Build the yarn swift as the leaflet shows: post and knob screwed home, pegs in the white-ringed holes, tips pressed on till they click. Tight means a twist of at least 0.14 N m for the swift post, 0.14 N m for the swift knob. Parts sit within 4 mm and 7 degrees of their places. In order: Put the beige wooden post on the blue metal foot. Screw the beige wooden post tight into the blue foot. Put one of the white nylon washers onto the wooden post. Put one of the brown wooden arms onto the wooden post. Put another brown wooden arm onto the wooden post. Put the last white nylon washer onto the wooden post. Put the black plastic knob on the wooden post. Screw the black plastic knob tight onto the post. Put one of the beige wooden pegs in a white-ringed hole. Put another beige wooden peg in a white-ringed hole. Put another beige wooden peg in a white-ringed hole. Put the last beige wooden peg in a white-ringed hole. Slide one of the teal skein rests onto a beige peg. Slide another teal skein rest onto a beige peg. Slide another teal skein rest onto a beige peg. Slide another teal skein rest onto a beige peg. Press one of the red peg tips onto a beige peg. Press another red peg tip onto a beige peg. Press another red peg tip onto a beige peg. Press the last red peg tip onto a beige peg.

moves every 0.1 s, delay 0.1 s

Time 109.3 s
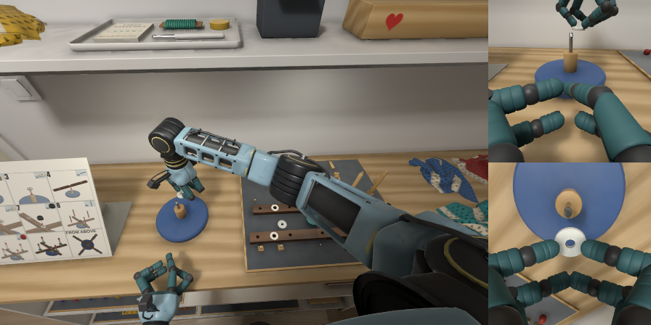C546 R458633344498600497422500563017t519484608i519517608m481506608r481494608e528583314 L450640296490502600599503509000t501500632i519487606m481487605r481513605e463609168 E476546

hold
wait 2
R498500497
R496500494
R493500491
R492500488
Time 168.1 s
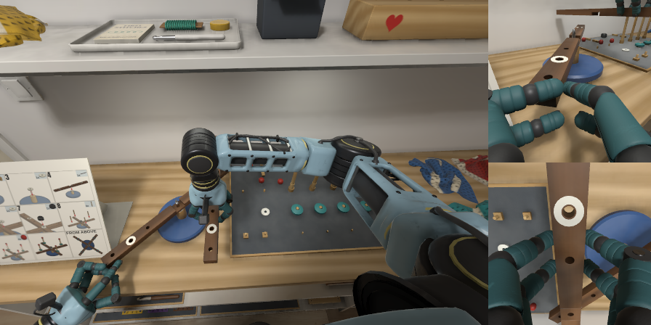C546 R479619322500600497400500492023t518480630i519519631m481520631r481481631e556574323 L418637297553502585585503447000t501500632i519487605m481487606r481513605e395592184 E476546

R497499498501491500500 L496499480500498500500e503493485
R496498498501490500500 L500499482500495500500
R495498498500489500500i500457472m500457469 L507499486501492500500
R495499499500488500500 L515498488501491500500
R495499499500488500500 L522498490501490500500
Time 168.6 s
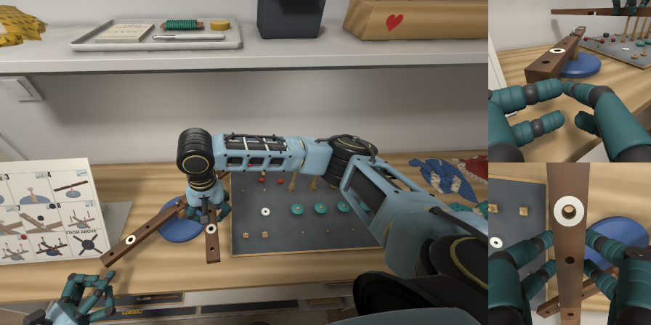C546 R477619322501600497402500479023t518480630i519519631m481520631r481480631e554573324 L417637290548502588588503452000t501500632i519487605m481487606r481513605e396589179 E476546

R495499498501488500500 L526497491501489500500
R495499498501488500500 L528496492501489500500
R495499499501488500500 L529496492501489500500
R495499499500488501500 L527497494500489500500
R495499499500488501500 L526498496500489501500
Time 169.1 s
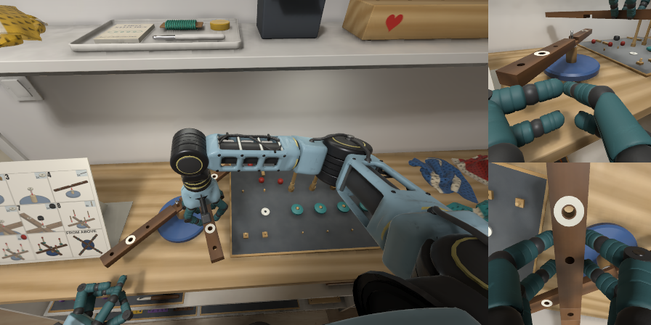C546 R474619321502600497407500463023t518480630i519519631m481520631r481480631e551573324 L426636287535501594594504465000t501500632i519487605m481487606r481513605e405591170 E476546

R495499499501488501500 L524499498500489501500
R495500499501488500500 L524499499500489500500
R495500499501488500500 L523499501500489500500
R495501499501488501500 L523499503500489500500
R494502498501487501500 L523498505500489500500
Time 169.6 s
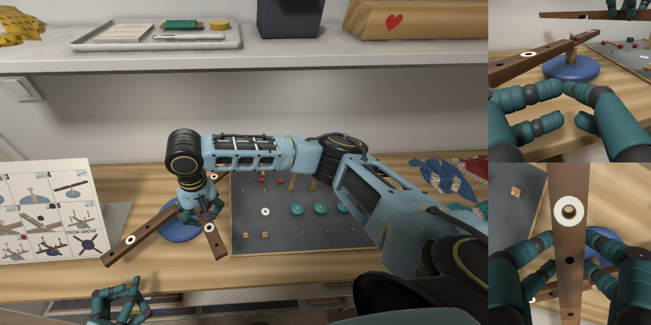C546 R471619321502600497414500449023t518480630i519519631m481520631r481480631e549572324 L434636286521501598598504479000t501500632i519487605m481487606r481513605e419595164 E476546

R494504498501487501500 L523498507500489500500
R494505499501488501500 L523498510500489500500
R495506499501488501500 L523499511500489500500
R495507500501488501500 L523499513500489500500
R495507499501488501500 L523499514500489500500
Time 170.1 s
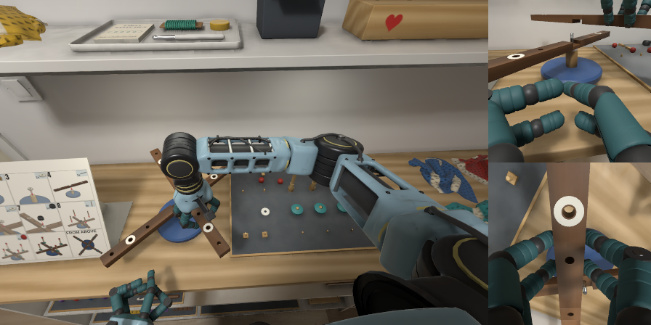C546 R469621320502600498423500437023t518480630i519519631m481520631r481480631e547573324 L441636289508501600600504492000t501500632i519487605m481487606r481513605e437601163 E476546

R495507499501489501500 L521499514500490500500
R495507499501490501500 L519499514500491500500
R496505499501492501500 L515499511500493500500
R497503499 L510499508
R498501499501497501500 L506499504500497500500
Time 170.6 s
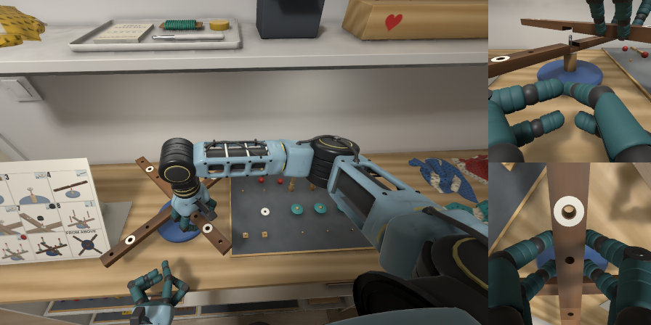C546 R466624320501600498433500425023t518480630i519519631m481520631r481480631e545573323 L449635295494501600600504506000t501500632i519487605m481487606r481513605e455604167 E476546

hold
hold
hold
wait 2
R501499500500500500500
L501500499
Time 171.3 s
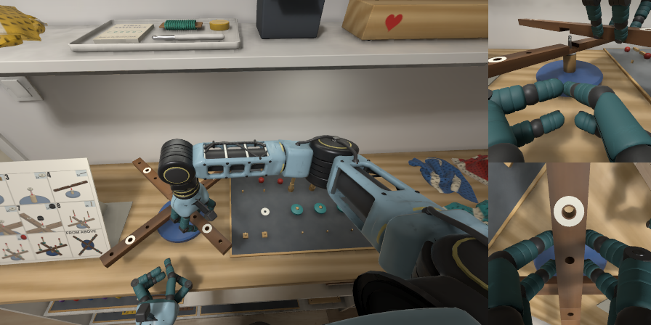C546 R466624320501600499435500424023t518480630i519519631m481520631r481480631e545573323 L449635295492501600600504508000t501500632i519487605m481487606r481513605e459604168 E476546

hold
hold
Rt500527487m500457468
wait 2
R500500498
R501503498 L501499500
R501505497
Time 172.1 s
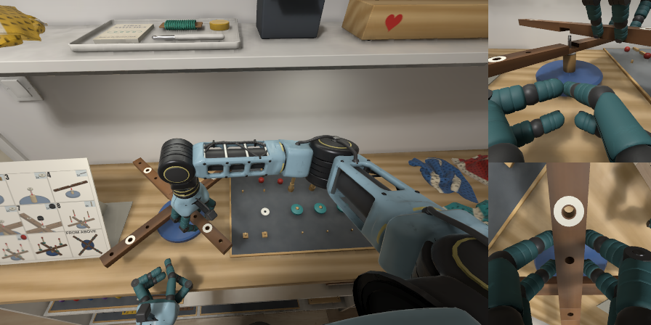C546 R466624320501600498435500424023t518480630i519519631m481519630r481480631e545573323 L450635295492501600600504508000t501500632i519487605m481487606r481513605e459604168 E476546

R501506498
R501507498
R500507499
R500507499
R500507499
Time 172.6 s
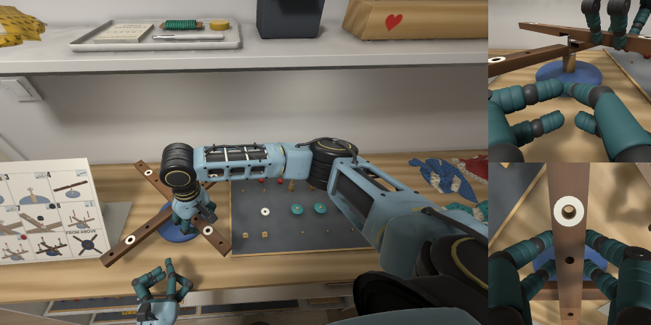C546 R466627319501600498435500424023t518480630i519519631m481519630r481480631e545574323 L450635295492501600600504508000t501500632i519487605m481487606r481513605e459604168 E476546

R500507499
R501507499
R501507499
R501507499
R500507499
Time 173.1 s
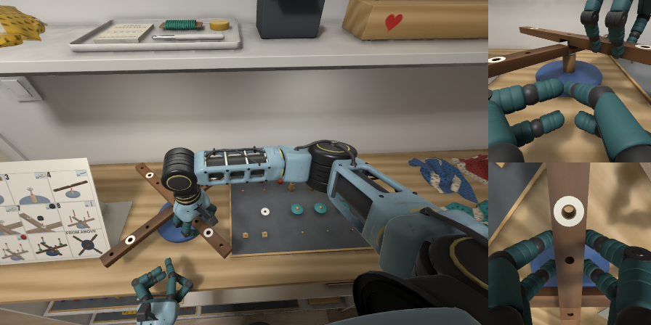C546 R466630319501600498435500424023t518480630i519519631m481519630r481480631e545576322 L450635295492501600600504508000t501500632i519487605m481487606r481513605e459604168 E476546

R500507499e500499500
R500507499
R500507499
R500507499
R501507499
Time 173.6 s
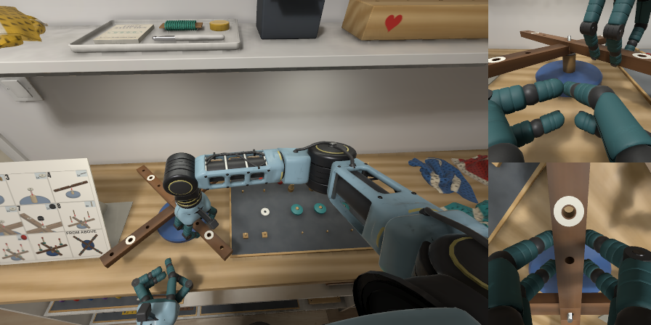C546 R466633319501600498435500424023t518480630i519519631m481519630r481480631e545576322 L450636295492501600600504508000t501500632i519487605m481487606r481513605e459604168 E476546

R501507499
R501507499
R501506499
hold
R500498499
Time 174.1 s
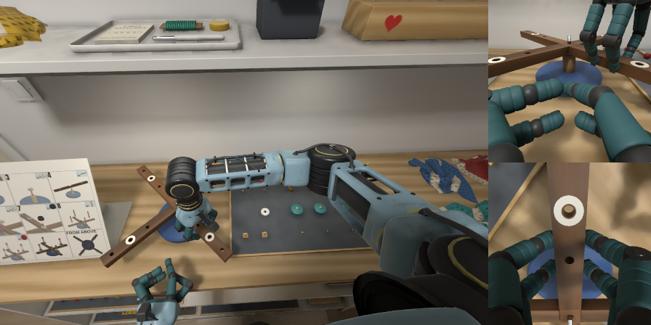C546 R466636319501600499435500424023t518480630i519519631m481519630r481480631e545577322 L450636296492501600600504508000t501500632i519487605m481487606r481513605e459604168 E476546

hold
hold
R501499499
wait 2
Rt500520492i500468484m500467481r500533483
Rt500506498i500490497m500489496r500510497
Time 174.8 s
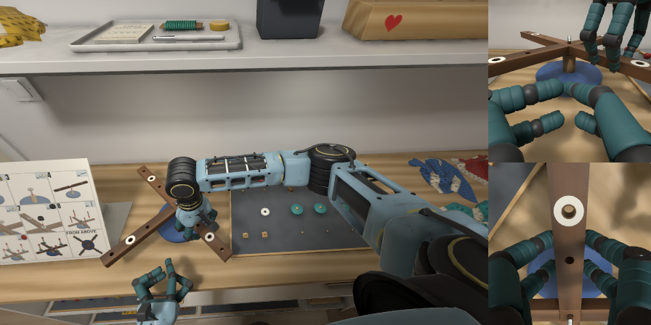C546 R466636319501600499435500424024t518480630i519520631m481520630r481480631e546577322 L450636296492501600600504508000t501500632i519487605m481487606r481513605e459604168 E476546

Rt500499500i500501500m500501500r500499500
Rt500497500i500503500m500503500r500497500
Rt500495500i500506500m500505500r500494500
Rt500490500i500511500m500510500r500490500
R500500500t500492501i500509500
Ri500506500m500506501r500495500
Ri500502500
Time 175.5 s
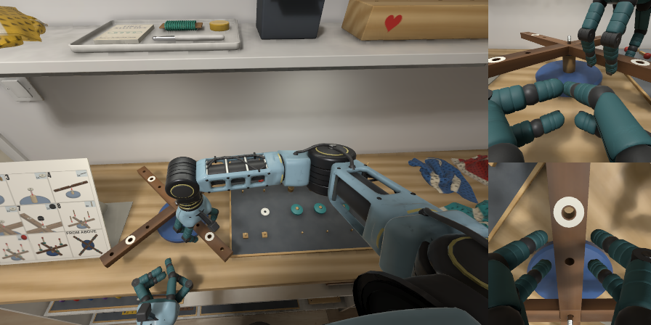C546 R466636319501600499435500424044t518469631i519530631m481530630r481470631e545577322 L450636296492501600600504508000t501500632i519487605m481487606r481513605e459604168 E476546

hold
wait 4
R501494499
R501487499
R501476500
R501470500500501500500
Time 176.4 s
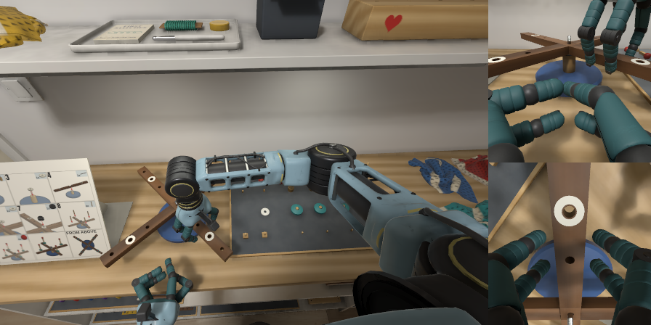C546 R466635320501600499435500424046t518469631i519531631m481531631r481469631e546577322 L450636296492501600600504508000t501500632i519487605m481487606r481513605e459604168 E476546

R504474501500507499500
R509484503500514499500
R517493504499520499500
R526497506499523500500
R536499507499524500500
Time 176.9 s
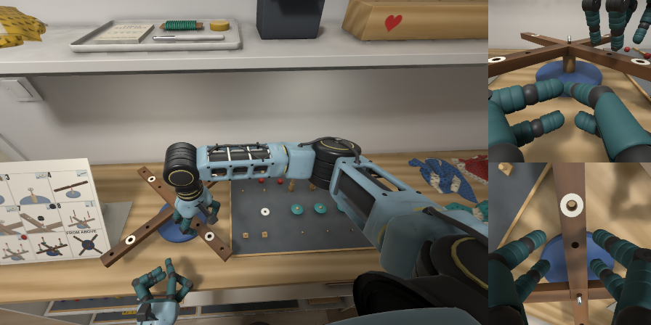C546 R467627321501600499429500430046t518469631i519531631m481531631r481469631e547574323 L450636296492501600600504508000t501500632i519487605m481487606r481513605e459604168 E476546

R544499508499524500500
R551499510500524499500
R555500511499524499500
R558500511499524499500
R559500511499524499500
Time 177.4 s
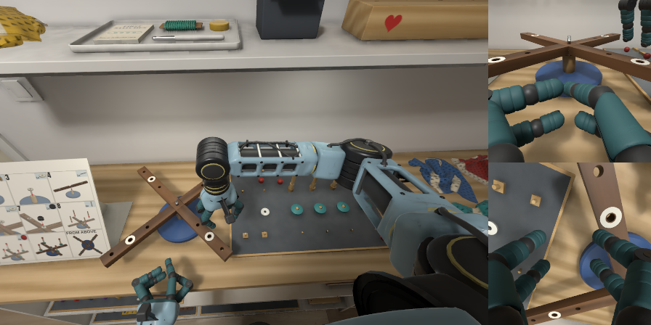C546 R485626325500600497409499459046t518469631i519531631m481531631r481469631e563575322 L450636295492501600600504508000t501500632i519487605m481487606r481513605e459604168 E476546

R558500511500524499500e554488485
R556501511500524499500
R554502511500524499500
R553503512499524499500
R553505512499524499500
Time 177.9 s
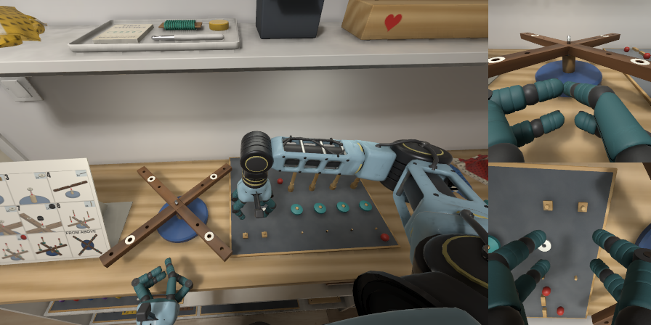C546 R505626330500600497401499486046t518469631i519531631m481531631r481469631e584571316 L450635296492501600600504508000t501500632i519487605m481487606r481513605e458604168 E476546

R554508512499524499500
R555510513500524499500
R555512513500524499500
R556514514500524499500
R557516515500524500500
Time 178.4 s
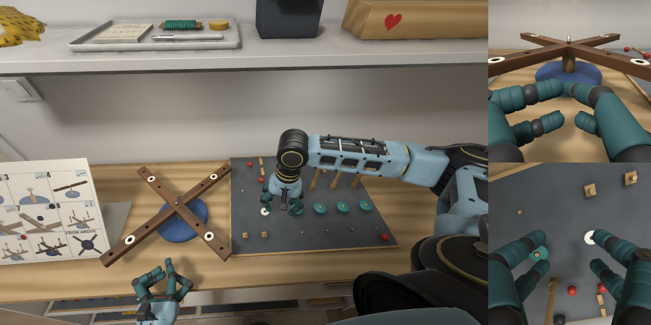C546 R529630335499600496402500522046t518469631i519531631m481531631r481469631e600565306 L450635296492501600600504508000t501500632i519487605m481487606r481513605e458604168 E476546

R558518515501524500500
R559519516501524500500
R556518515501522499500
R551516514500520499500
R540513511500515499500
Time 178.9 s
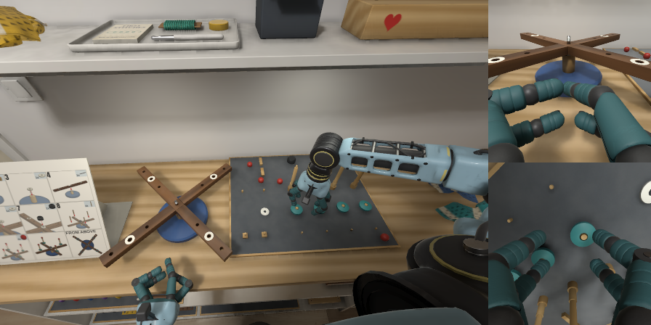C546 R551638344497600497412499547046t518469631i519531631m481531631r481469631e612559298 L451637297491501600599504509000t501500632i519487605m481487606r481513605e462605170 E476546

R528509507501511499500
R516505503
R508502501
R503500500500501500500
hold
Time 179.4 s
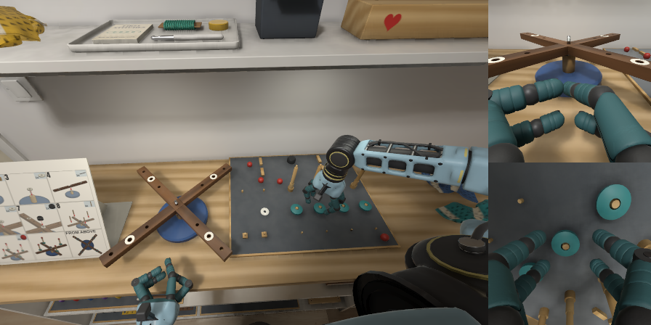C546 R564641344498600497422500563046t518469631i519531631m481531631r481469631e612555292 L449635296492501600600504508000t501500632i519487605m481487606r481513605e458604168 E476546

hold
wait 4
R498499500
hold
hold
hold
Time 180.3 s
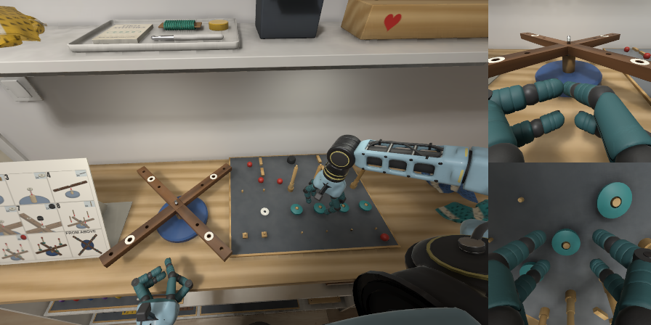C546 R565642347498600497422500562046t518469631i519531631m481531631r481469631e614556295 L451637297490501600599504510000t501500632i519487605m481487606r481513605e462605170 E476546

hold
R501503499
R502508500
R504514501
R505518501
R506519501
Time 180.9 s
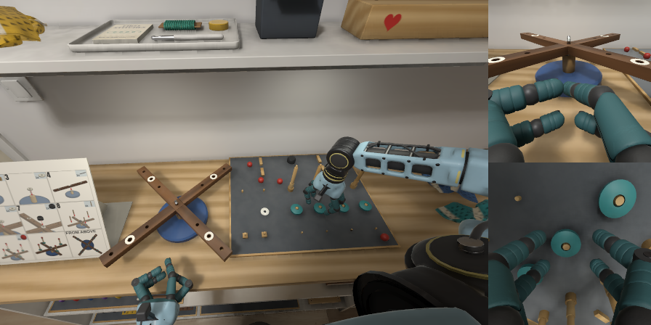C546 R566645348498600497422500562046t518469631i519531631m481531631r481469631e614557296 L451637297490501600599504510000t501500632i519487605m481487606r481513605e462605170 E476546

R506519501
R505516501
R504513501
R502508500
hold
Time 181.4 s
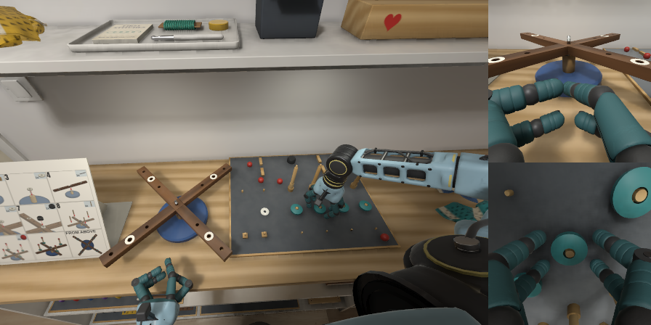C546 R566650346497600497423500563046t518469631i519531631m481531631r481469631e611557293 L449635296492501600600504508000t501500632i519487605m481487606r481513605e458604168 E476546

hold
hold
Rt500505500i500495500m500495500r500505500
hold
Rt500505500i500495500m500495500
Rt500505500i500495500m500494500r500505500
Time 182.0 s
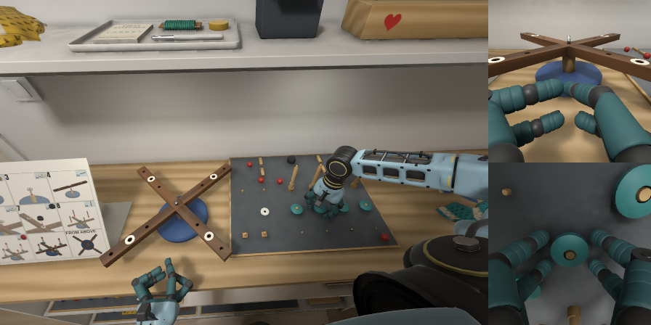C546 R568652349498600497422500562040t518472631i519528631m481529631r481472631e613559297 L451637297490501600599504510000t501500632i519487605m481487606r481513605e462605170 E476546

Rt500505500i500495500m500494500r500505500
Rt500505500i500495500m500494500r500505500
Rt500505500i500495500m500494500r500505500
Rt500505500i500495500m500494500r500505500
Rt500505500i500495500m500494500r500504500
Rt500500499i500500499m500494500r500504500
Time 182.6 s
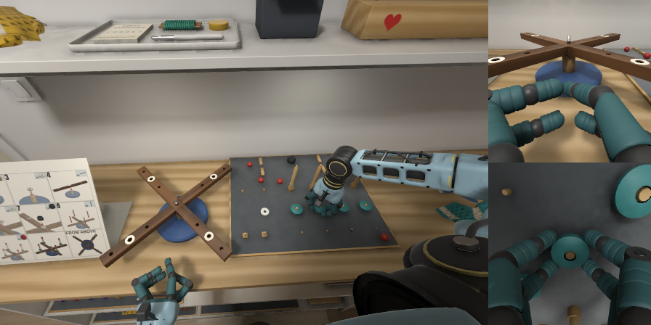C546 R568652349498600497422500562026t518479631i519521631m481521631r481479631e613559297 L451637297490501600599504510000t501500632i519487605m481487606r481513605e462605170 E476546

Rt500499499i500500499m500499499r500505500
Rt500502499i500498499m500498499r500501500
Rt500507499i500491498m500492497r500505498
Rt500510497i500485496m500486495r500509496
Rt500511497i500483495m500485495r500512495
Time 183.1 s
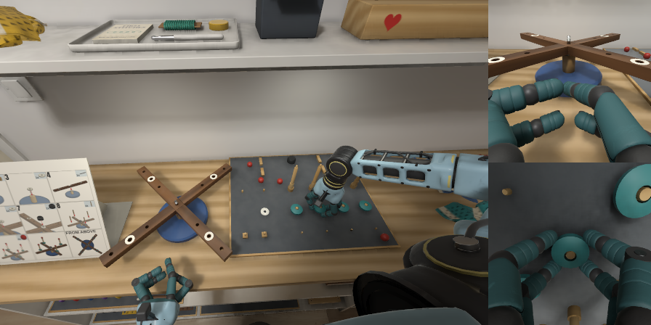C546 R568652349498600497422500562024t518481631i519521631m481518631r481483631e613559297 L451637297490501600599504510000t501500632i519487605m481487606r481513605e462605170 E476546

Rm500488496
Rm500490497
hold
Ri500484494m500490496
hold
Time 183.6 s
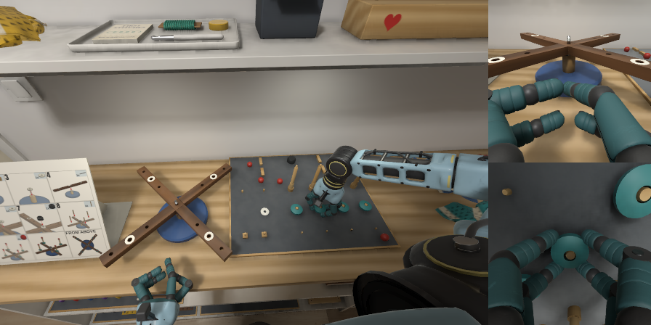C546 R567651346498600497423500563022t519482631i519519631m481514630r481486630e611558293 L449635296492501600600504508000t501500632i519487605m481487606r481513605e458604168 E476546

R500500499t500511496i500483494m500489496r500510496
R501499498
R503499496r500511496
R504499495
R505500494
R506500493
